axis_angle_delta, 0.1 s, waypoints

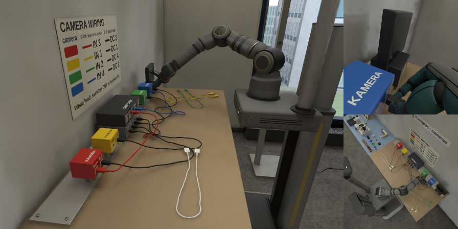R 620 -235 67, 53 -9 -84, -5 -100 8, 0, tips 12 32 104, 13 49 105, 6 38 53. Base. Camera 331 1072 495, 13 -90 -41, -99 -14 1

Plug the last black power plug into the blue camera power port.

position: -0.2 -0.2 0.0; rotation: 0.00 -0.05 1.00 5.6; thumb: 1.0 2.7 -1.4; index: 0.7 -2.9 -1.6; middle: 0.0 0.0 0.0
base: 0.0 -0.1 0.0
